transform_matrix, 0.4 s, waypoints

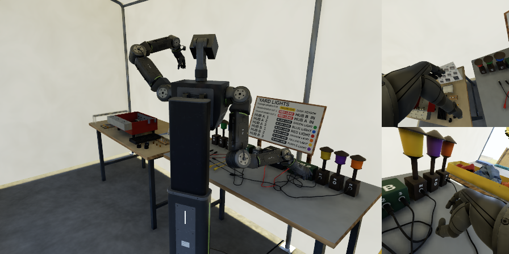R 227 -549 898, 46 -12 -88, -16 -99 5, 15, tips 14 20 91, 14 59 91, 5 36 62, -8 34 56, -18 33 50. L 479 306 1465, 0 0 -100, -100 0 0, 81, tips 13 10 103, 18 -89 104, 3 -90 105, -11 -90 102, -24 -88 86. Base. Camera -1211 -461 1570, 89 36 -28, 38 -92 0
right matrix: 0.872 -0.163 0.462 0.227 -0.122 -0.985 -0.118 -0.549 0.475 0.047 -0.879 0.898; gripper: 0.015; thumb: 0.014 0.020 0.091; index: 0.014 0.059 0.091; middle: 0.005 0.036 0.062; ring: -0.008 0.034 0.056; little: -0.018 0.033 0.050
left matrix: 0.000 -1.000 -0.001 0.479 -1.000 0.000 -0.001 0.306 0.001 0.001 -1.000 1.465; gripper: 0.081; thumb: 0.013 0.010 0.103; index: 0.018 -0.089 0.104; middle: 0.003 -0.090 0.105; ring: -0.011 -0.090 0.102; little: -0.024 -0.088 0.086
base: 0.000 0.000 0.000

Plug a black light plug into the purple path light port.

right matrix: 0.807 0.340 0.482 0.209 0.294 -0.941 0.170 -0.443 0.512 0.004 -0.859 0.897; thumb: 0.014 0.019 0.091; index: 0.014 0.059 0.092; middle: 0.005 0.036 0.063
left matrix: 0.000 -1.000 0.000 0.479 -1.000 0.000 -0.001 0.306 0.001 0.000 -1.000 1.465
